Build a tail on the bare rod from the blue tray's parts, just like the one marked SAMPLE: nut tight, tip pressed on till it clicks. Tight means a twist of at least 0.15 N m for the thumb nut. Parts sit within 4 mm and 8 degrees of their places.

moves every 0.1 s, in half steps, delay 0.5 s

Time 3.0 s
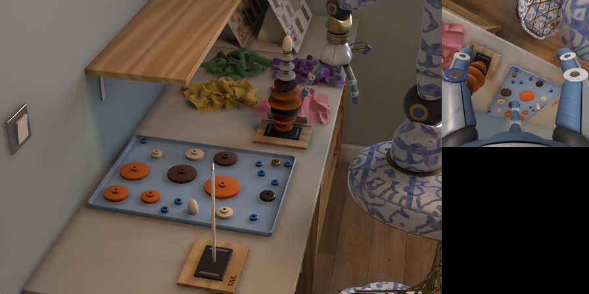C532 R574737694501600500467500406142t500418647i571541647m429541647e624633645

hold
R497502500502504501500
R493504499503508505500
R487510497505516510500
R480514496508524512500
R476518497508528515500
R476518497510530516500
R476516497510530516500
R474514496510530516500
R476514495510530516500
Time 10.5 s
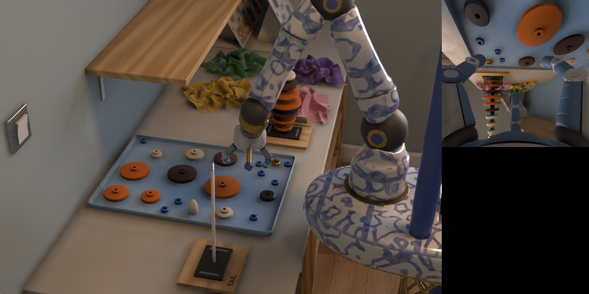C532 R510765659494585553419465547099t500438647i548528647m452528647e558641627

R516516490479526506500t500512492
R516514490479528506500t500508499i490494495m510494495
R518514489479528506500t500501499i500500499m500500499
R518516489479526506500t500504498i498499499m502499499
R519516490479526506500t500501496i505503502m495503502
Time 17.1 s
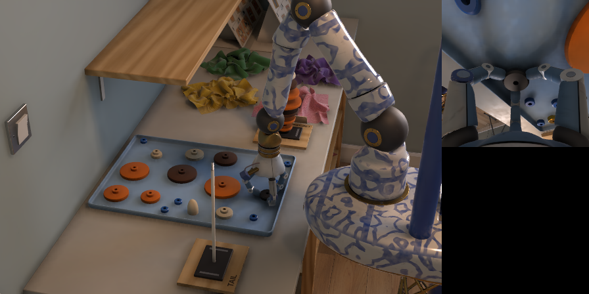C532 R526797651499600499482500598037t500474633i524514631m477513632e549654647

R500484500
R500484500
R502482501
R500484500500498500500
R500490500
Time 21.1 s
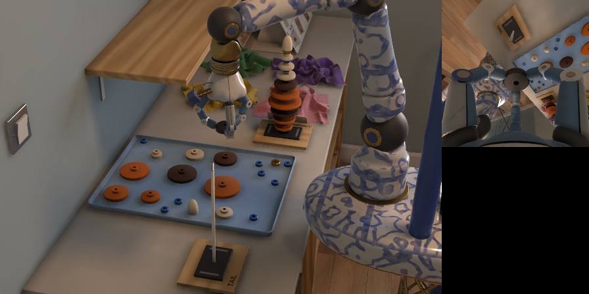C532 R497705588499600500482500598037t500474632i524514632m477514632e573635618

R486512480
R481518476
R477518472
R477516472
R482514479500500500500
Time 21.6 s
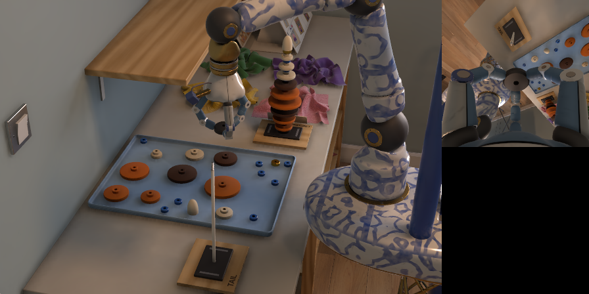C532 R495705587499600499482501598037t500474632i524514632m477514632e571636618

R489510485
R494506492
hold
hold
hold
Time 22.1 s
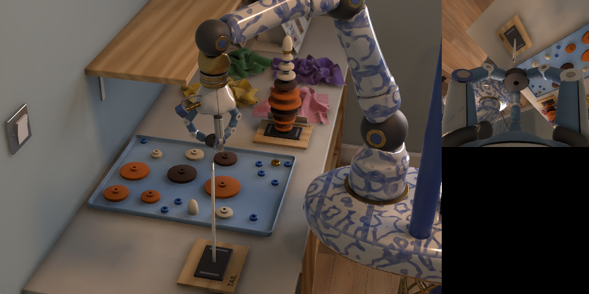C532 R490710581499600500482500598037t500474632i524514632m477514632e561639620

R500498500
hold
Ri489495495m509494496
hold
hold
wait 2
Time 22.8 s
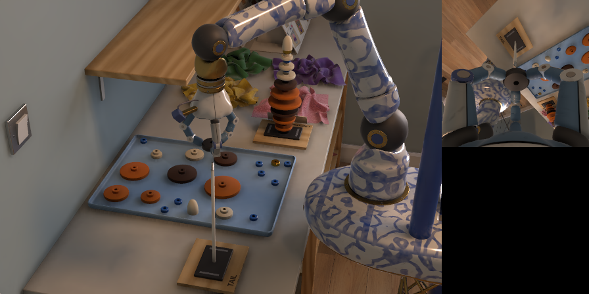C532 R489710580499600499482500598037t500474632i524514632m477514632e560640620

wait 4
R500502500
R500506500i490494495m511495495
R500512500
R500514500
R500516497
R500516497
R501514498
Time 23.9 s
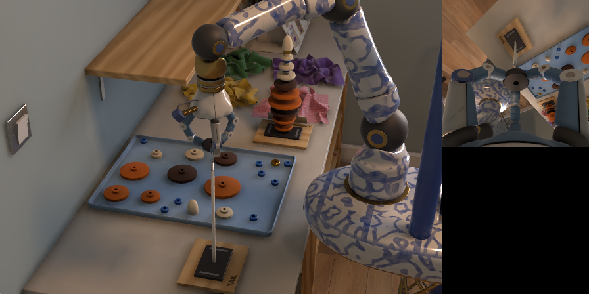C532 R489710580499600499482500598037t500475632i523514632m476513632e559640620

R502510501
hold
hold
hold
R501502498
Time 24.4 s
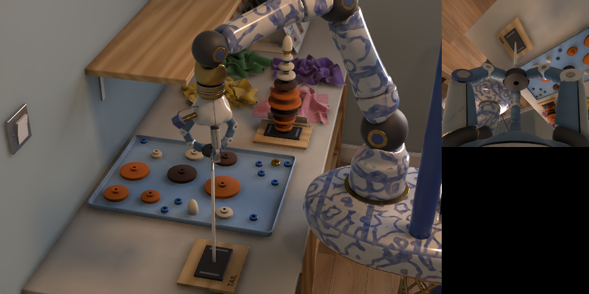C532 R489714579499600499482500598037t500475632i523514632m477514632e559640620

R503504497
R504508498
R503508500
R502508501
R500508500
R500508500
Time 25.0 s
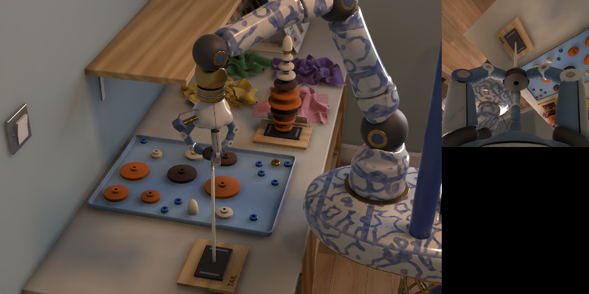C532 R490716579499600499482500598037t500475632i523514632m477514632e559640620

R500508500
R500510500
R502510501
R502508501
R500506500
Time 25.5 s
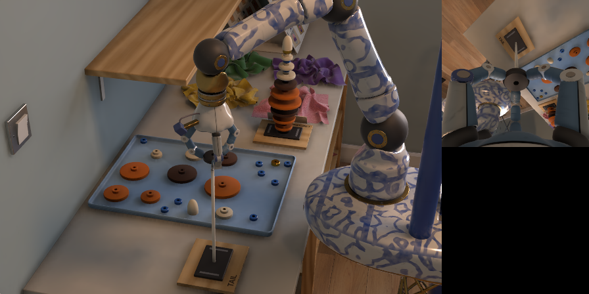C532 R490718579499600499482500598037t500475632i523514632m477514632e559640620

R500506500
R500508500e495504506
R500508500
R499510502
R500510500
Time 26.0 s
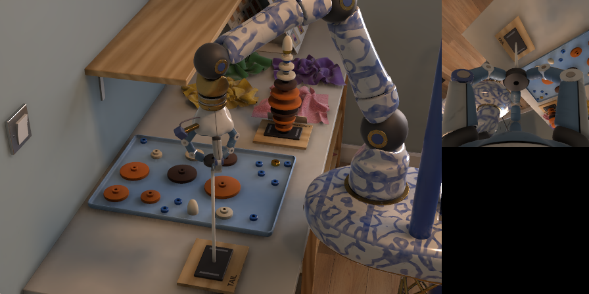C532 R490721579499600499482500598037t500475632i524514632m477514632e558640620

R500510500
R500510500
R500510500
R500508500
R501508498
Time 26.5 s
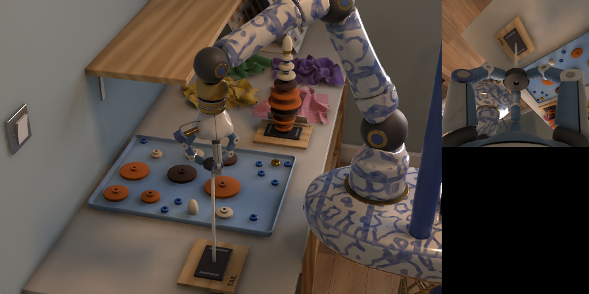C532 R490723579499600499482500598037t500475632i524514632m477514632e557641621

R501508498
R500500500
R500498500
hold
hold
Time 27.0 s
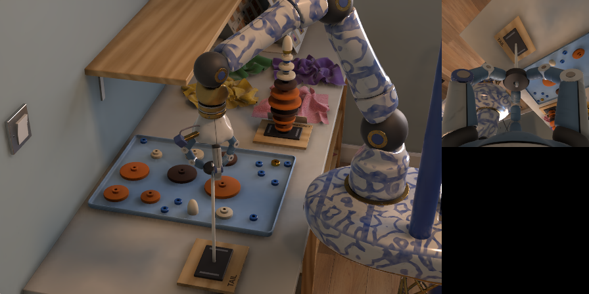C532 R490725579499600499482500598037t500475632i524514632m477514632e556641621

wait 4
R497500500
R497502500
R499504502
R500504500
R500506500
R500508500
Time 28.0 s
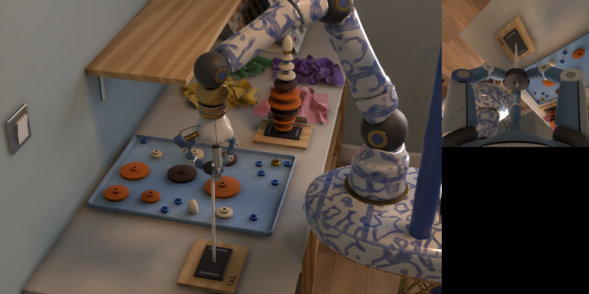C532 R490725579499600499482500598037t500475632i524514632m477514632e556641621

R500508500
R500510500
R500510500
R500512500
R500512500
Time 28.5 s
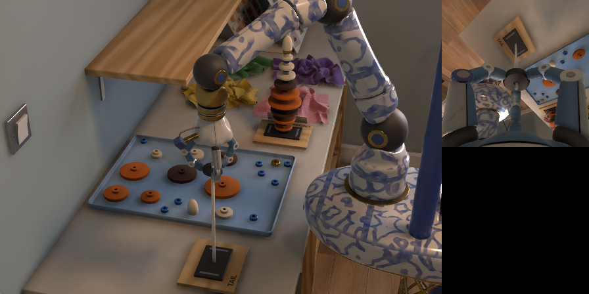C532 R490727579499600499482501598037t500475632i524514632m477514632e556642621

R500512500
R500510500
hold
R500502500
hold
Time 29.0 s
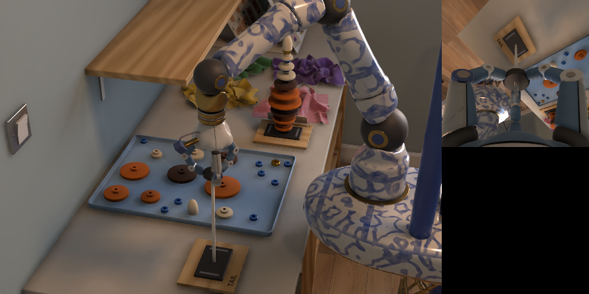C532 R490730579499600499482500598037t500475632i524514632m477514632e555642621

hold
R500502500
R500506500
R500510500
R500512500
R500512500
R500510500
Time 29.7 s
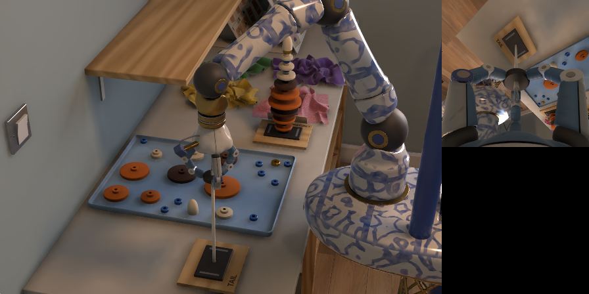C532 R490731579499600499482500598037t500475632i524514632m477514632e554642622

R500510500
R500512500
R500512500
R500512500
R500510500
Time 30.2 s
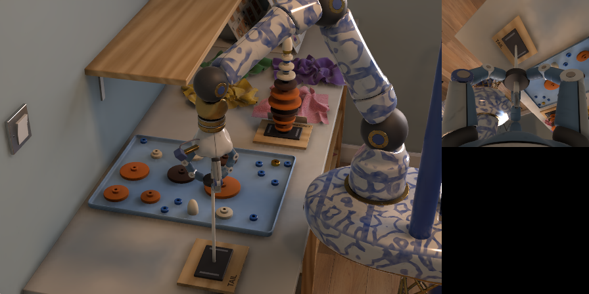C532 R490734579499600499482500598037t500475632i524514632m477514632e553643622

R500510500
hold
hold
hold
Rt500505498i494496497m506496497
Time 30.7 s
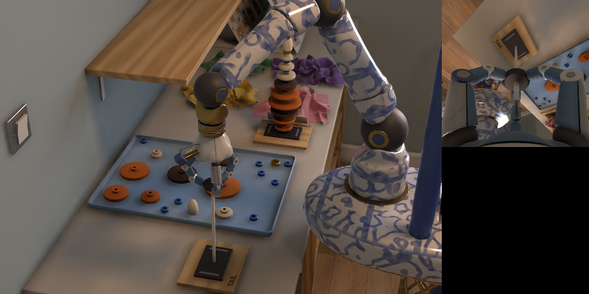C532 R490738579499600499482500598037t500475632i524514632m477514632e552644622

Rt500501500i499499500m501499500
Rt500499500i501500500m499500500
Rt500498500i501501500m499501500
Rt500498499i501501499m499501499
Rt500497500i502501500m498501500
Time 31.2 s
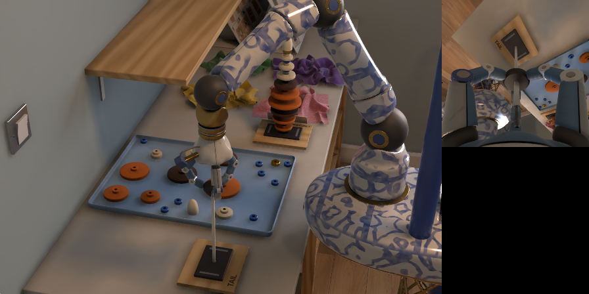C532 R490739579499600499482500598037t500475632i524514632m477514632e551644622

Rt500495502i504502503m496502502
Rt500496502
Rt500497501i502501501
Rm499500500
Rt500499500
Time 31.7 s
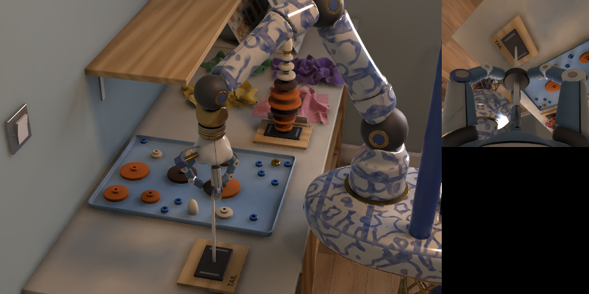C532 R490738579499600499482500598042t500472632i526515632m475515632e551644622

hold
hold
R500488503
R500474503
R502456501
R500444500
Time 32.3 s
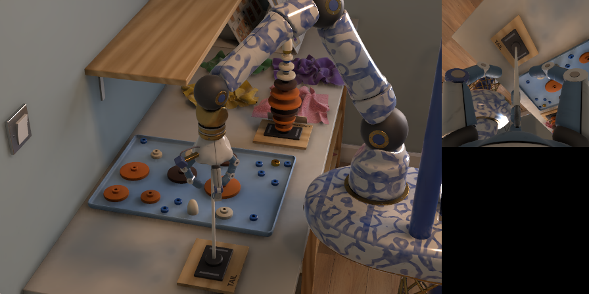C532 R490738579499600499482500598050t500467634i529517634m472517634e551644622

R503440500
R504440501
R503440500
R498440499
R497454497e502500501
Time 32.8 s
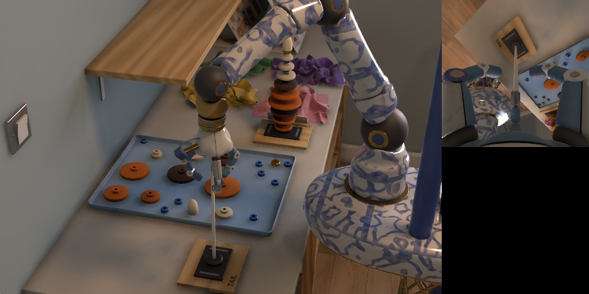C532 R490732579499600499482501598051t500467634i529517634m472517634e554643621

R498468499
R499484502
hold
hold
hold
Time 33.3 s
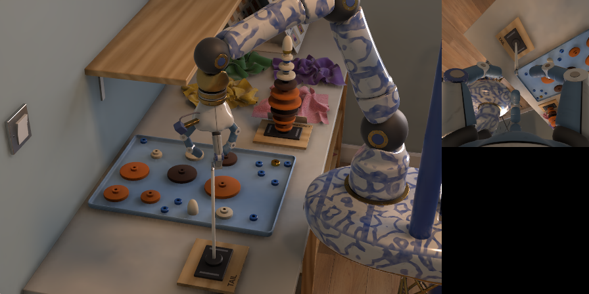C532 R490716579499600499482501598051t500467634i529517634m472517634e559640619

R488504508502498501500t500505499i495497499m505497499
R470508519t500511499i490494499m509494499
R450514530t500501500i497498499m502498499
R433518537t500497499i498499499m502499499
R425522540t500500499i497498499m504498499
R426520539t500505499i498499499m502499499
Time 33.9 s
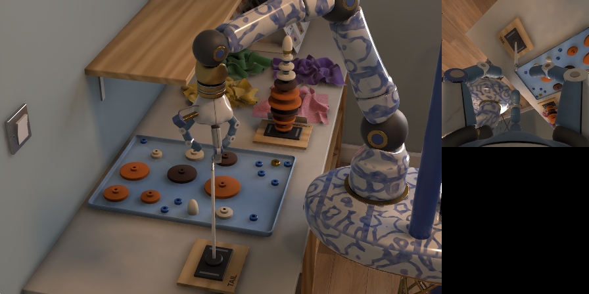C532 R490713579499600499482501598051t500467634i529517634m472517634e559640620

R441516531t500509498i495497497m505497497e451534513
R460512521t500502500i499499500m501499500
R479506511i499499500
Rt500501500i496497499m504498499
R500498500t500499501i501500501m499500501
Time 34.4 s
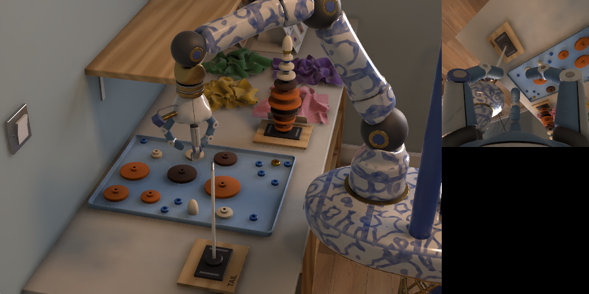C532 R476717587499600500481500598039t500470633i523513633m477513633e548646623

Rt500503499i496498499m504498499
Rt500501500i501501501m499501501
Rt500503499i497499499m503499499
R500502500t500500501i502501501m498501501
R499510504500500497500
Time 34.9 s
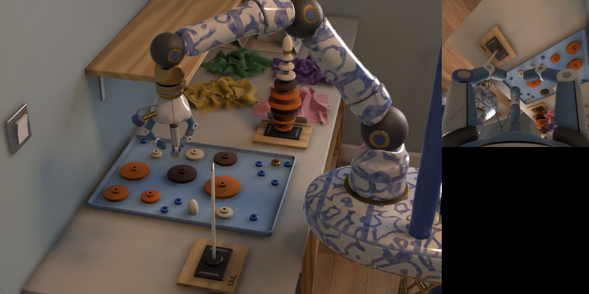C532 R467720591499600500481500598030t500476632i519511632m481511632e541651625

R496524507497500492500m498501501e487510499
R494542513492502488500e481514497
R493560517489502485500e476520497
R492576525486502482500e469528496
R491588529485504481500e463534494
R488598535485506481500e460540491
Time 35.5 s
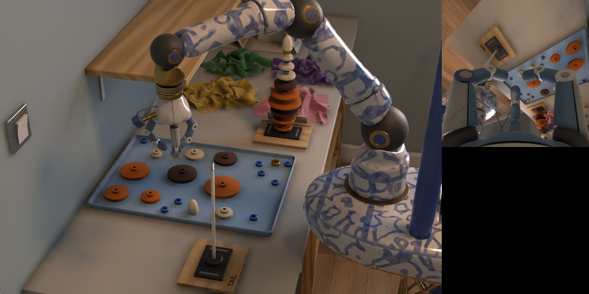C532 R467721592500600500481500598027t500478632i519511632m481511632e541652625

R487604539485506484500e457544489
R485608548486508488500e458548484
R482608556490508494500e459550480
R480604565494508498500e460550476
R479596572499506504500e463550473
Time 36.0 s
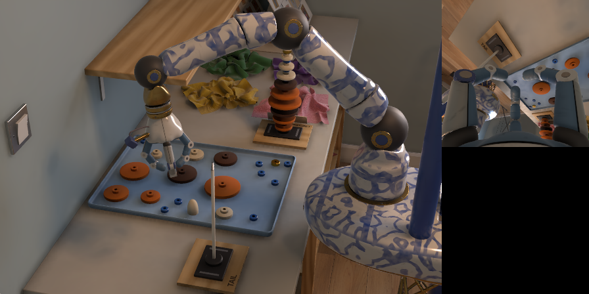C532 R465740597515598488485514598028t500478633i519511632m481511632e533658624

R475584577503506508500e468550469
R473570580509502514500e472548468
R468554581512498516500e477544466
R467540577517496517500e481540464
R464524572518494519500e485534466
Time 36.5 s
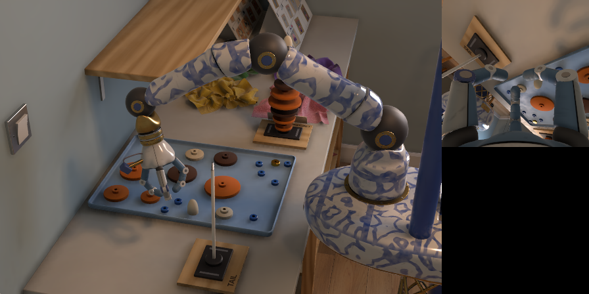C532 R461768611523595477493525597028t500478633i519511632m481511632e522671619

R466512563518492519500e489530467
R468502552517492517500e494524471
R473498537515492513500e496518475
R479496527512494511500e497514482
R488496516508496507500e499508489
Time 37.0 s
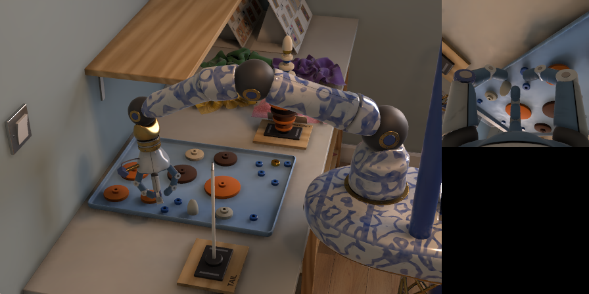C532 R453783632511598486490515598028t500478633i519511632m481511632e514684612

R496498507e501502493
R499498502
hold
hold
R500502503
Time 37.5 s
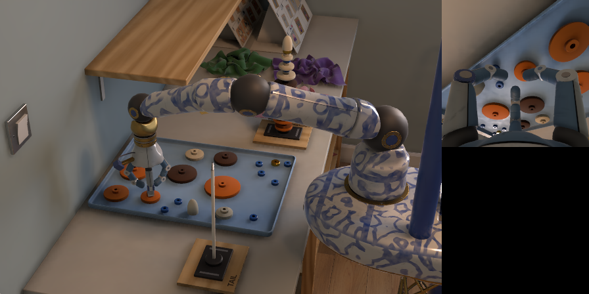C532 R445784643500600498482501598028t500478633i519511632m481511632e512691605

R499506507
R500514516
R501516520
R503518521502498501500
R501518520
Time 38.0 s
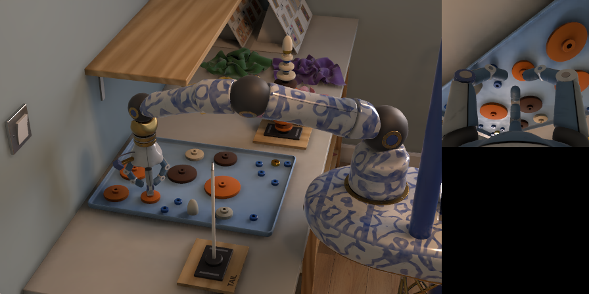C532 R444784644499600499482501598028t500478633i519511632m481511632e512691605

R501516514
R501510511
R500504506
hold
hold
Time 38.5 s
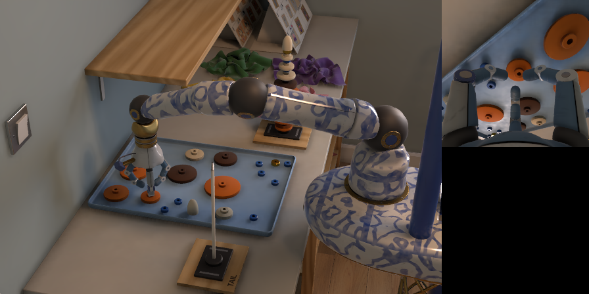C532 R444787648499600500481500598028t500478633i519511632m481511632e511694607

hold
R500502500
R502508501
R502510501
R500510503
R500510503
R502512501
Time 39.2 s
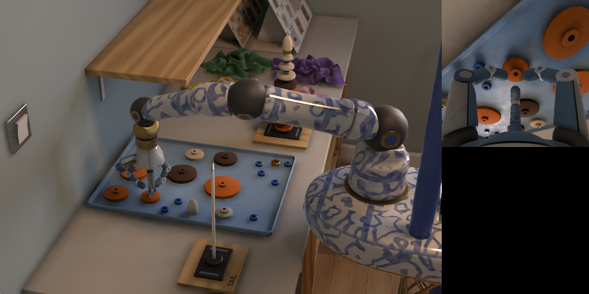C532 R444789650499600500481500598028t500478633i519511632m481511632e511695609

R501510498
R501508498
R501506498
R500506500
R500508500
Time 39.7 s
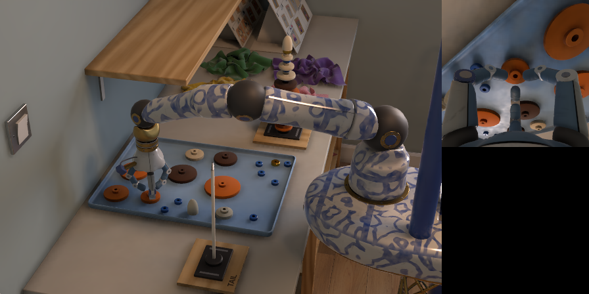C532 R444792650499600500481500598028t500478633i519511632m481511632e510697609

R500508500
R500500500
hold
hold
hold
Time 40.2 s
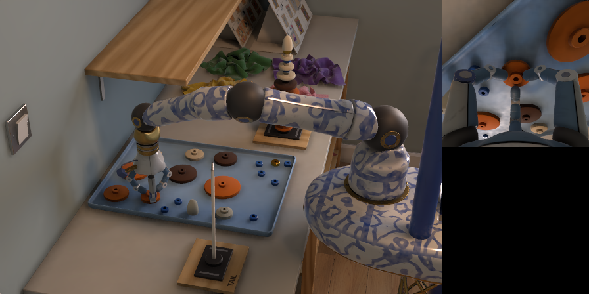C532 R445794650499600500481500598028t500478633i519511632m481511632e510698609

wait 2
Rt500501500i499500500m501500500
Rt500505500i496498500m504498500
hold
Rt500504500i496498500m504497500
Rt500503500i501500500m504497500
Rt500498500i501500500m504497500
R500502500m504498500
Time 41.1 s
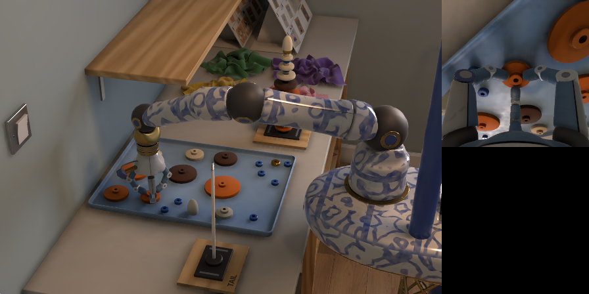C532 R445794650499600500481500598026t500479632i518511632m482511632e510698610

Rt500501499i496498498m501499498
R498500499t500505498i494497497m503499497
Ri492496496m505497496
R500500500i495496497m505497497
hold
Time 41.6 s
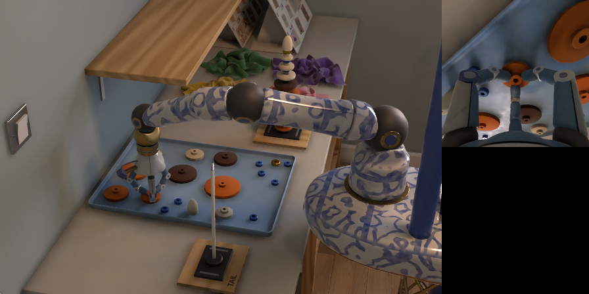C532 R445794650499600500481500598020t500482632i517510633m487508633e510698610

R502502501
R500502500
R500502500i495496497
Rt500504498i494496497m505497497
hold
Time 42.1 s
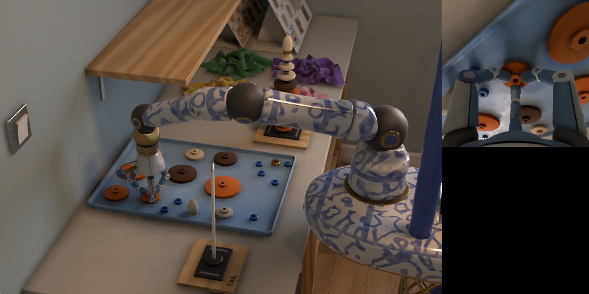C532 R444795650499600500481500598017t500483632i515509632m488507631e510698610

hold
R500500500
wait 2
R500494500
R500488500
R500482497
R497480492
R498480485
R499480477
R498478472
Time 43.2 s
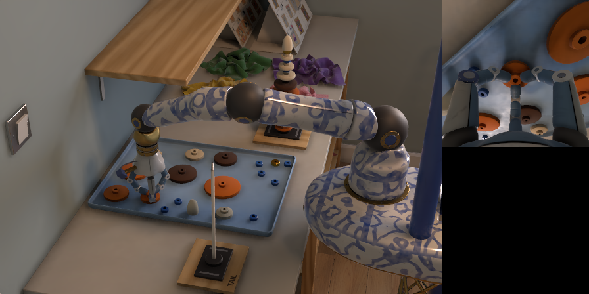C532 R444794650499600500481500598016t500483632i515509632m488507631e510698610

R498480469
R499488480
hold
R500498500
hold
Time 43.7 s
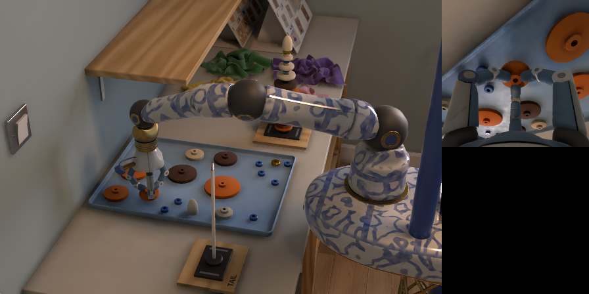C532 R444789647499600500481500598016t500483632i515509632m488507631e511695607

R501496498
R502488489i493496495m504496497
R503474476
R509456457
R515442444498502499500
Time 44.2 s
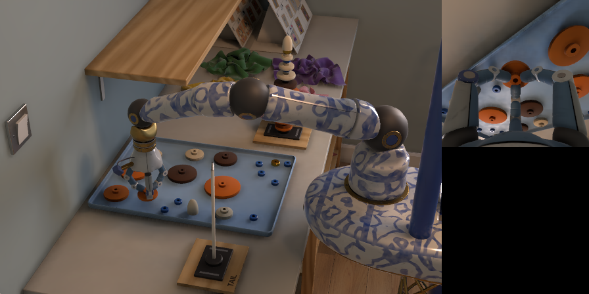C532 R444787643499600500481500598016t500483632i515509632m488507631e512693605

R520434438
R519432439
R520432441
R523432443e534458458
R523430446
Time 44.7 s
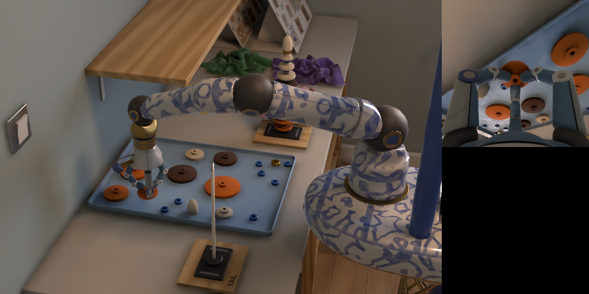C532 R445780636498600500481500598016t500483632i515509632m488507631e513688601

R522428450
R525428453
R530430454t500505497i494496496m505498497
R532430454
R533428457
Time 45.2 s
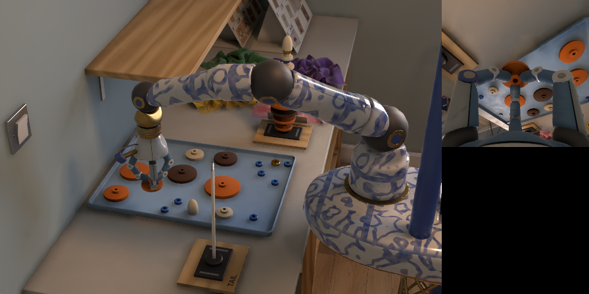C532 R451760619498600499482500598016t500483632i515509632m488507631e524672588

R531424458
R530424460
R530426457e540472487
R530428454e539476486
R531428453
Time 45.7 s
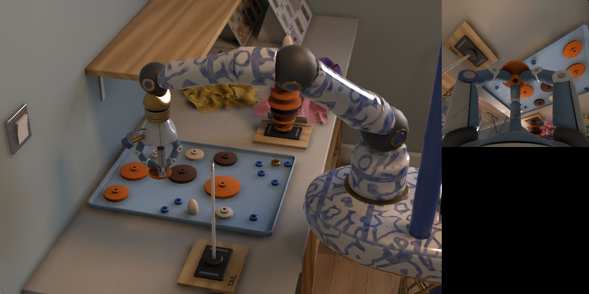C532 R458744608498600499482500598016t500483632i515509632m488507631e534663583

R534430455
R541434456
R548440457
R555450458
R560460459
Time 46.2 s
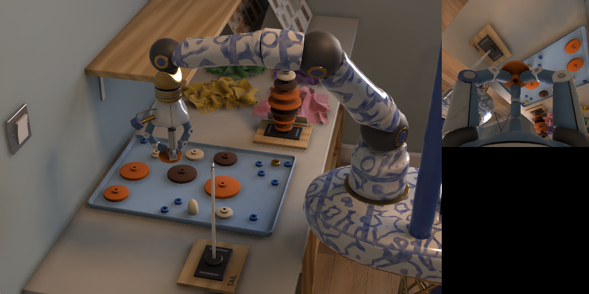C532 R466724597498600499482500598016t500483632i515509632m488507631e546654580

R564472460
R563486465e559476512
R545506479e540486506
R523520489
R507518495
